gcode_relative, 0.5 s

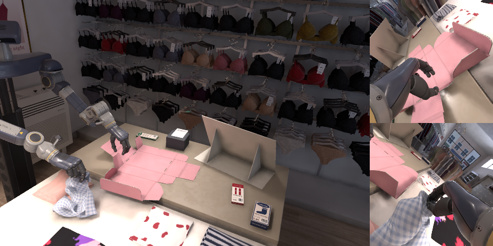R 684 -162 114, 33 10 -94, 90 28 34, 0, tips 18 45 122, 23 55 125, 6 54 125, -10 43 55, -22 42 50. L 655 122 101, 1 1 -100, -99 -13 -1, 35, tips 15 -22 124, 24 -72 125, 6 -73 125, -10 -40 66, -21 -39 59. Base. Camera 1460 -783 820, -40 82 -41, 88 46 7

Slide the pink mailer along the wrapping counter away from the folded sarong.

T1 G91 G1 X-0.3 Y-0.3 Z0.1
T2 G91 G1 X-1.5 Y-0.3 Z-38.9 A-0.4 B0.4 C1.9 S28.4
T2 M100 (thumb) 0.8 -5.2 -0.8
T2 M100 (index) -0.1 3.1 -0.5
T2 M100 (middle) 0.1 2.7 -0.6
T2 M100 (ring) 0.0 0.0 -2.6
T2 M100 (little) -0.1 0.0 -1.5
